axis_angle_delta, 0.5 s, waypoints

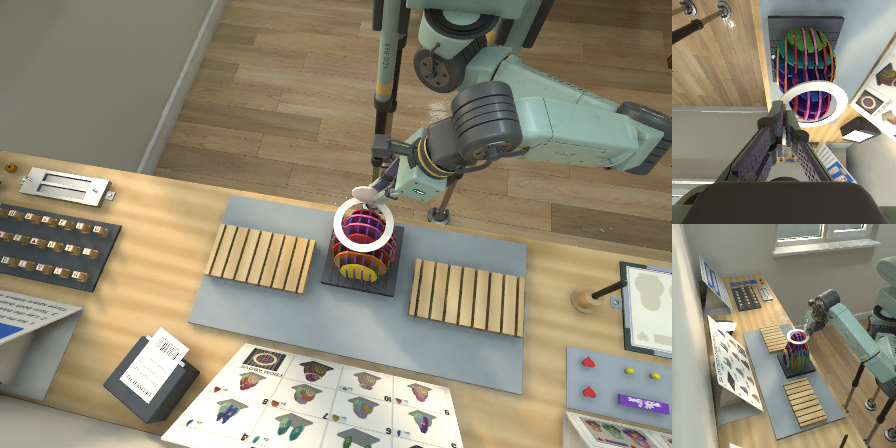R 567 -77 1048, 0 -44 -90, 100 2 -1, 2. Camera 870 -55 1650, -36 -14 -92, -22 97 -6

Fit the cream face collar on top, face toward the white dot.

position: 0.0 0.1 -1.0; rotation: -0.08 -0.97 -0.24 0.4; gripper: 0.0
